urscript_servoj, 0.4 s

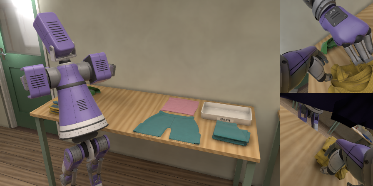R joints 86 44 -65 72 107 -96 -99, 479 -224 109, -1 0 -100, -56 83 1, 40, tips 15 20 124, 21 74 125, 4 74 125, -13 75 121. L joints 95 1 -83 60 69 -50 4, 575 -158 110, 0 0 -100, -56 83 0, 40, tips 15 -20 124, 21 -74 125, 4 -75 125, -13 -75 122. Torso joints 455. Base. Camera -1304 418 879, 76 -52 -39, -57 -82 -1
servoj([1.4923, 0.7737, -1.1291, 1.2553, 1.8619, -1.6699, -1.7345]) # right
rq_move(149) # right
set_thumb([0.015, 0.020, 0.124]) # right
set_index([0.021, 0.074, 0.125]) # right
set_middle([0.004, 0.074, 0.125]) # right
set_ring([-0.013, 0.075, 0.121]) # right
servoj([1.6640, 0.0136, -1.4420, 1.0520, 1.1966, -0.8765, 0.0718]) # left
rq_move(150) # left
set_thumb([0.015, -0.020, 0.124]) # left
set_index([0.021, -0.074, 0.125]) # left
set_middle([0.004, -0.075, 0.125]) # left
set_ring([-0.013, -0.075, 0.122]) # left
set_torso([0.455])
set_base([0.000, 0.000, 0.0000])

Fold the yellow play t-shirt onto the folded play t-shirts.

servoj([1.5616, 0.8084, -1.1286, 1.3362, 1.9157, -1.7109, -1.6451]) # right
rq_move(148) # right
set_thumb([0.015, 0.019, 0.125]) # right
servoj([1.7274, 0.0575, -1.4069, 1.1547, 1.2112, -0.9623, 0.1231]) # left
rq_move(148) # left
set_thumb([0.015, -0.019, 0.124]) # left
